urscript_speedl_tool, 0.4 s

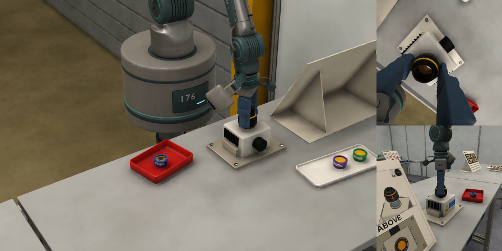R 155 973 1522, 1 100 0, -41 0 -91, 55. Base. Camera 1082, -1 54 84, 100 1 0

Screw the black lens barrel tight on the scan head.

speedl(in_tool([-0.019, -0.003, 0.000, 0.00, 0.00, 0.69]), a=5)
rq_move(128)
set_base([0.000, 0.000, 0.000])
